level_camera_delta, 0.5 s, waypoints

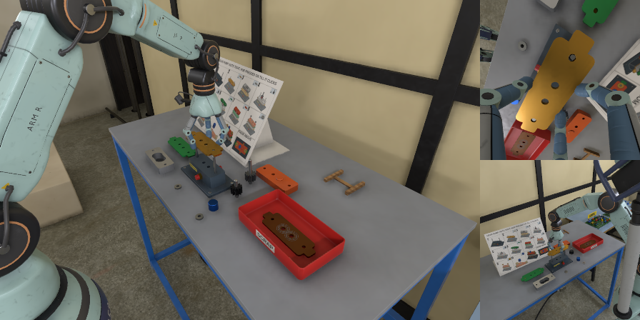R -112 435 809, -2 100 1, 82 1 57, 60, tips 0 -50 147, 27 17 146, -27 17 146. Base. Camera 568, -2 53 85, 100 4 0

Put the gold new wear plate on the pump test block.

R500518500500500500485t500513499i499493499m501492499 B500500500
